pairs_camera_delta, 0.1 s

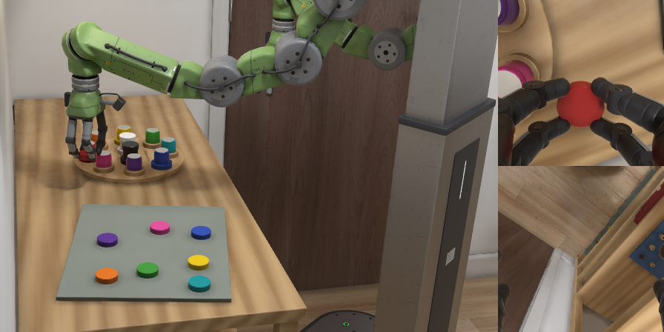R 84 -222 2256, -5 92 39, -60 28 -75, 126, tips 18 -74 147, 18 74 147, -18 74 147, -18 -74 147. L -366 -33 1882, -5 92 38, -24 36 -90, 16, tips 19 15 145, 18 -17 145, -18 -17 145, -18 16 145. Base. Camera 802, 5 -92 -39

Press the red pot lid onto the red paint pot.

R: position x=+0 y=+0 z=+0 rotation rx=+0.0 ry=+0.0 rz=+0.1 | L: position x=-10 y=-22 z=+48 rotation rx=+0.1 ry=+0.2 rz=+0.2 grip=-15 thumb thumb_x=-1 thumb_y=-19 thumb_z=-9 index index_x=+0 index_y=+29 index_z=-15 middle middle_x=+0 middle_y=+29 middle_z=-15 ring ring_x=+0 ring_y=-29 ring_z=-15 | base forward=+0 left=+0 turn_left=+0.0
